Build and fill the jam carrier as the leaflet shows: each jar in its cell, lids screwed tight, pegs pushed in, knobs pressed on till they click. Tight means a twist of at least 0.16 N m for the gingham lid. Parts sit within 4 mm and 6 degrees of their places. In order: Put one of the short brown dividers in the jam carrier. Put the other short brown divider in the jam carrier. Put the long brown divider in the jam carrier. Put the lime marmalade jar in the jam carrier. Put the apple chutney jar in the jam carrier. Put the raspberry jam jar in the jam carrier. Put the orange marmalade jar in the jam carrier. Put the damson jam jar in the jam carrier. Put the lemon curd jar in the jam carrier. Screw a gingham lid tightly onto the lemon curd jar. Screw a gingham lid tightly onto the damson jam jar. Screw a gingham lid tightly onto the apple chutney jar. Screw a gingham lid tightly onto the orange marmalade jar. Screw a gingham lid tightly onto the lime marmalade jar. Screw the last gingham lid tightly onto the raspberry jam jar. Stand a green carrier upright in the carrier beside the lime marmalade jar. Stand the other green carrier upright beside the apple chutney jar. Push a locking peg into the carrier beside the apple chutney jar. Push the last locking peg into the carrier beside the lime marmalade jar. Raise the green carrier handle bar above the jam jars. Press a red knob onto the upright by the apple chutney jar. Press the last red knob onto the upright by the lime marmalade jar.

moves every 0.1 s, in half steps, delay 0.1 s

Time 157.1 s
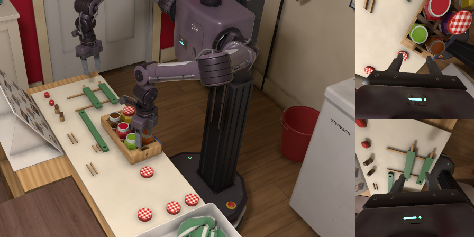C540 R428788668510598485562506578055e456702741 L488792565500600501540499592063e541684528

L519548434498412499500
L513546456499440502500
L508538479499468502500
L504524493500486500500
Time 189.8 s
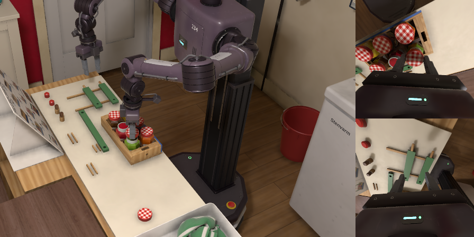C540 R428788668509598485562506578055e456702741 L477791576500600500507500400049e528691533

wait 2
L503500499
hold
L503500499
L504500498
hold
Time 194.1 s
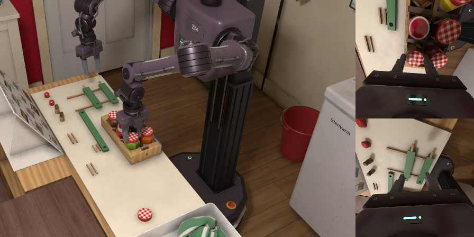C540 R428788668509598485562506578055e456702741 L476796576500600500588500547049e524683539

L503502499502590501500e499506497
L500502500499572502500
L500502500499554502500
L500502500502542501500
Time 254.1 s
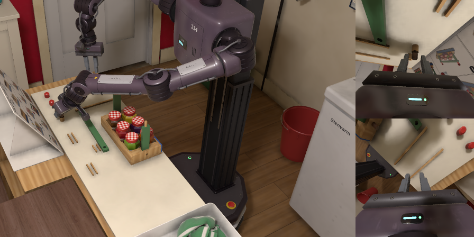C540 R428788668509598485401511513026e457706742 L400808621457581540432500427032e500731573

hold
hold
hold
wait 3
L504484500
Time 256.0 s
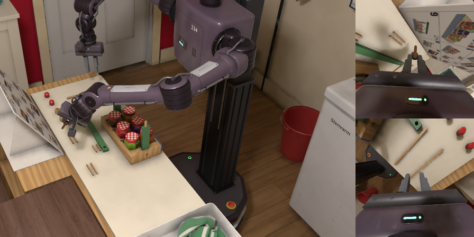C540 R428788668509598485401511513026e457706742 L415794590456575549417445510014e516715540

L594490426467576555500e575458443
L599494434468574556500e579466452
Re494494494 L605498443468570556500e587478457
L608500449471566555500e591494462
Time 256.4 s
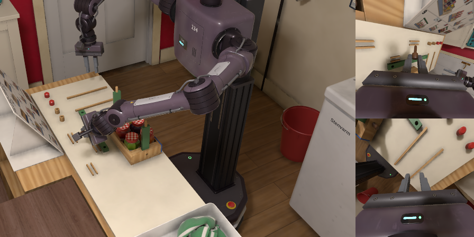C540 R428788668509598485401511513026e457706742 L435792574456570556467429563014e534706527

L611504453471564555500e596512470
L612510458472560553500e603524474
L615512462472556553500e605522482
L615518469473552552500e600518491
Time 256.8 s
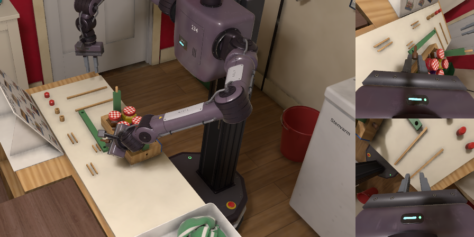C540 R428788668509598485401511513026e457705742 L463793562456565563537449578014e564708518

L614526474475550548500e591522501
L613536480477546545500e583526506
L605544485479540541500e569522509
L585554491485532533500e540520508
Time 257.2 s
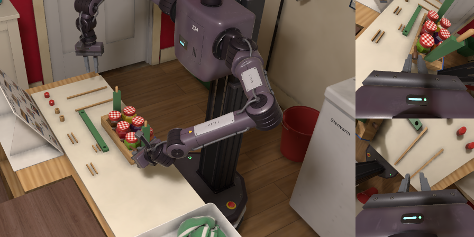C540 R428788668509598485401511513026e457705742 L488800557456560567575484564014e584712520

L560558497489522522500
L528544503493510512500
L503524511
L496510514
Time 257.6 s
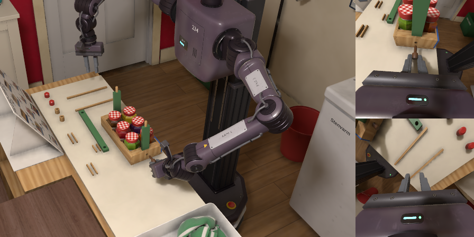C540 R428788668509598485401511513026e457706742 L498809556457559568584500554014e586715520

L496502510
L497498505
hold
hold
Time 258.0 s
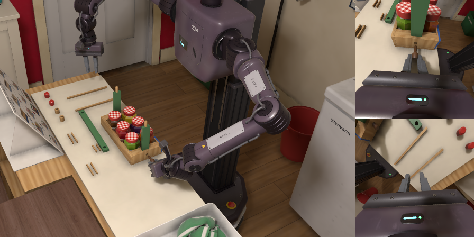C540 R428788668509598485401511513026e457706742 L497811559457559568584500554014e585715520

hold
hold
hold
L501500503
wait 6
L500498500500502500500
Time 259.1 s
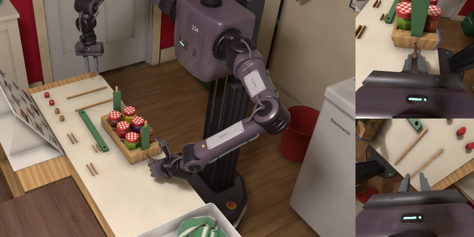C540 R428788668509598485401511513026e457706742 L497811559457559568584500554014e584715520

L499498502
L499498506498502499500
L496500510
L495498511
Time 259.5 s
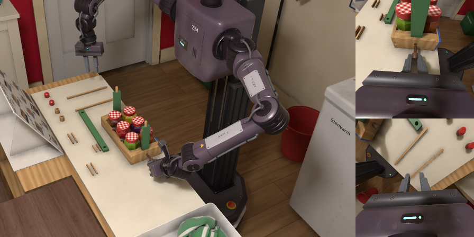C540 R428788668509598485401511513026e457706742 L496811559458560568585500552014e584715520

L495498511
L496498510
L496500510
L496500510
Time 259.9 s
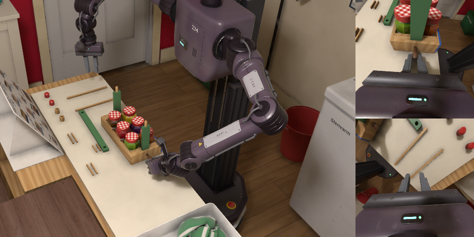C540 R428788668509598485401511513026e457706742 L495811562458560568585500552014e582716520

L496498510
L495498511
L495498511
L495498511
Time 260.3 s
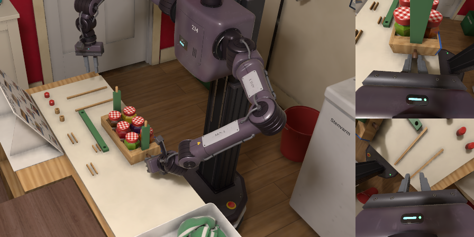C540 R428788668509598485401511513026e457706742 L493811564458560568585500552014e581716519

L496498510
L496498510
L495498511
hold
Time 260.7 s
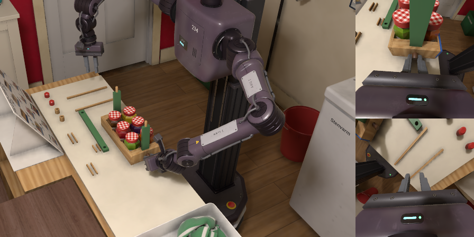C540 R428788668509598485401511513026e457706742 L492811566458560568585500552014e580716519

hold
hold
L501498503502500501514
L501498503502500501511
hold
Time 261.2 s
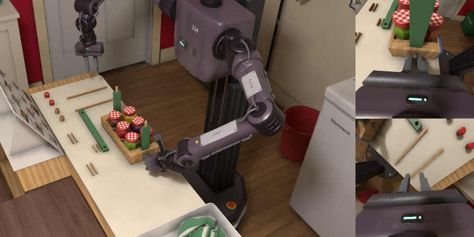C540 R428788668509598485401511513026e457706742 L492811566458559568585500553014e580717519

hold
hold
hold
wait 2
R502494485502496501515 L507488488
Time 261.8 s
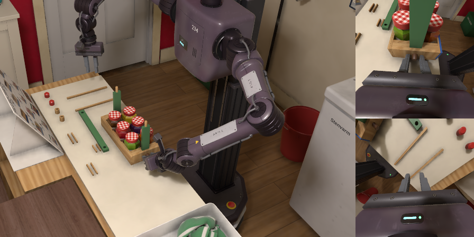C540 R428788668509598485401511513026e457706742 L492811566458559569585500553025e580717519

R504490463502488504500 L516476474498500499500
R505498435503476507500 L520468470497496493500
R506510410505468508500 L520462470493492484500
R505520395506464509500 L528454454485482467500
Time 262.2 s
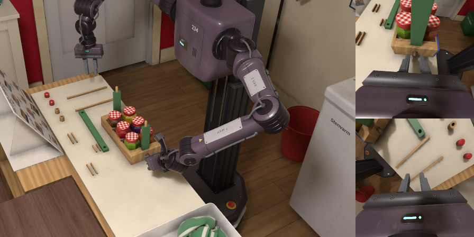C540 R428787660508599487400508503026e451703735 L495806562458561567584499554025e585714520

R506526391505462510500e442478376 L539446432477472453500
R507530389505460510500e453488370 L550442418471462447500
R506532394506462509500e465500369 L556444412466456444500
R507536401506466506500e478508374 L555452414466456449500
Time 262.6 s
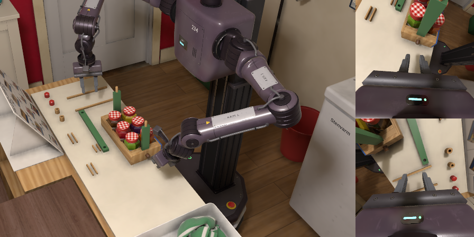C540 R429793636504600494403502474041e438699709 L502795548468582548568484571025e595709523

R503536415506470506500e491508389 L547462423468458457500
R503530441504478505500 L534476444472468469500
R502522466501486503500 L523490462480478479500
R502514485499492502500 L513498482488488488500
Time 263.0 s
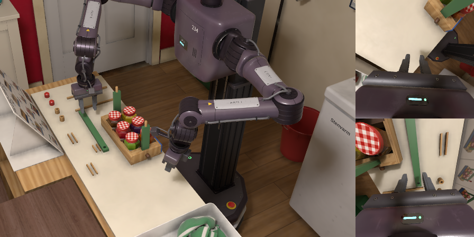C540 R430801617501600500412501453041e436701685 L513787531486597521538486591025e595706523

R500510496 L506502494
L504504500498498499500
L502502501
hold
